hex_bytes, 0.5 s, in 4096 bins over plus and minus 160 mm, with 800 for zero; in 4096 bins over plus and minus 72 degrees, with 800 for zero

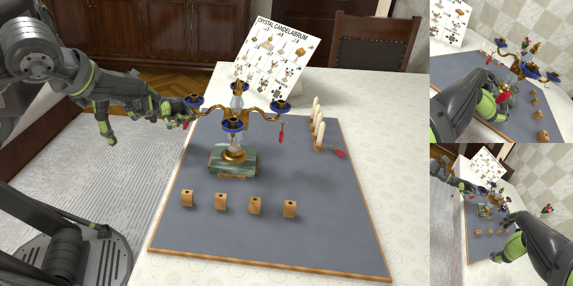R -148 311 533, 12 98 13, 68 -18 71, 70, tips 15 4 124, 24 89 125, 6 89 125, -10 40 66, -21 39 60. L -73 491 860, 53 36 -76, -84 9 -54, 26, tips 16 -18 106, 16 -74 107, 6 -43 72, -10 -42 62, -22 -40 56. Base. Camera 616, 1 54 84, 100 -1 0

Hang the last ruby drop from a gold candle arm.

8008008008008008004518008008008008008008008008008008008008008008008067EB6467F67E8815B9F8008008008008008008007FF81580080E8277FE801813800800800
